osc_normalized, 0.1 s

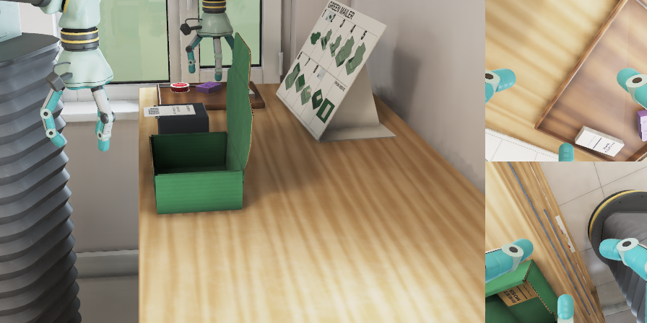R 444 -238 951, 0 0 -100, -87 50 0, 74, tips 0 -45 147, 39 23 146, -39 22 147. L 416 514 890, 0 -1 -100, -100 7 0, 108, tips 0 62 147, 54 -31 147, -54 -31 147. Base. Camera 1042 -1345 1355, -27 90 -34, 96 28 0

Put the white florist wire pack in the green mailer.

[0.000, 0.000, 0.000, 0.000, 0.000, 0.000, -0.04, 0.000, 0.000, 0.000, 0.000, 0.000, 0.000, 0.000, 0.000, 0.000, 0.008, 0.082, -0.018, 0.007, -0.002, 0.075, -0.53, 0.000, 0.000, 0.000, 0.000, 0.000, 0.000, 0.000, 0.000, 0.000, 0.000, 0.000, 0.000]
